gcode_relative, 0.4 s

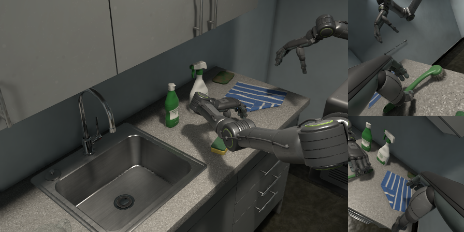R 527 -485 1165, 0 0 -100, 100 0 0, 114, tips 18 -13 147, 25 124 148, 5 125 149, -15 125 145, -33 123 122. L 621 -214 960, -22 -38 -90, 29 85 -44, 40, tips 18 -27 148, 25 -85 149, 5 -85 149, -15 -85 145, -33 -88 130. Camera -124 1068 1963, 56 -62 -55, -75 -66 -2

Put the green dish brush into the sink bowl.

T2 G91 G1 X-0.4 Y-2.4 Z-12.3 A0.0 B0.3 C-0.1 S40.1
